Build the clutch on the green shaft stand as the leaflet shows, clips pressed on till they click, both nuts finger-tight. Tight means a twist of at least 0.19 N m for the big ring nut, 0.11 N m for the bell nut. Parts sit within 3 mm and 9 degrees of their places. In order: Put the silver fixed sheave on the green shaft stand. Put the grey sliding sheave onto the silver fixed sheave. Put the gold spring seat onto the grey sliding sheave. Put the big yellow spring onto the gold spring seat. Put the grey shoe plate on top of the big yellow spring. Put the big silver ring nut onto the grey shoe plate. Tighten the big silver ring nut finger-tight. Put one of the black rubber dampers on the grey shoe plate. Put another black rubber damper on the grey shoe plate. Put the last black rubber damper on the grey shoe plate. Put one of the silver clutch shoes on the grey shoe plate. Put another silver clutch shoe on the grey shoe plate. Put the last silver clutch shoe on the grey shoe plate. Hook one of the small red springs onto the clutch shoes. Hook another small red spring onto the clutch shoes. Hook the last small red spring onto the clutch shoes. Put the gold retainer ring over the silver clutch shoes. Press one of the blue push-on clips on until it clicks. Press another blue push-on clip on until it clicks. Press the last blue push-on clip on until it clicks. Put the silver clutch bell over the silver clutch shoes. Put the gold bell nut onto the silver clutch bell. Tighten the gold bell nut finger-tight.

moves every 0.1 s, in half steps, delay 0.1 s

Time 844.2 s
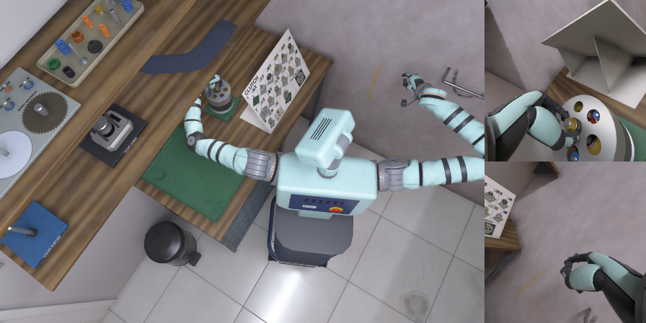C569 R647796436501597526503474597000t528565580i524592602m504534554e687759340 L446842475499600499449499414014t512479604i513441606m506464562e432808385

L504496499502404499500e482482469
L504496499502404499500
L502496499502404499500
L502496499503402501500
L502496499501402502500
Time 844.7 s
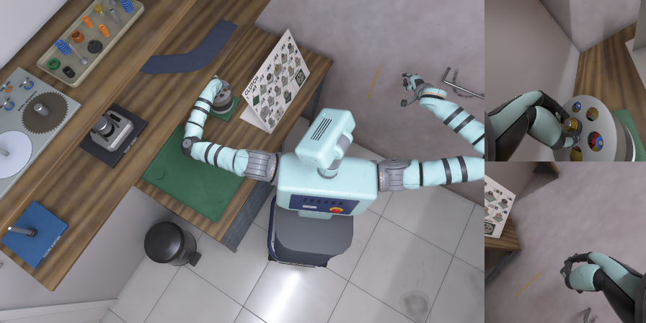C569 R647796436501597526503474597000t528565580i524592602m504534554e687760340 L447842476500600500537500407014t512479604i513441606m506464562e430804384

L501496497500402500500e532520555
L501496497500410500500t501498500i500504500
L502496499501444502500t501496500i500506500
L502496499499480503500t500496500i500506500
Lt500496500i500506499
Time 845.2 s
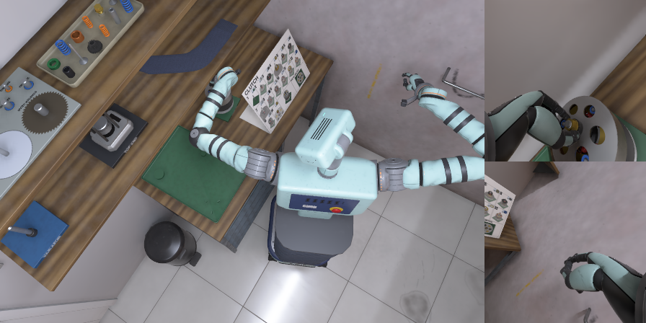C569 R647797436501597526503474597000t528565580i524592602m504534554e687759340 L447842476500600501584501446009t513476604i513446606m506464562e436807394

Lt500497500i500501499
Lt500497500
Li500501500
Lt500495498i501509498
L499498498500506500500m500500498
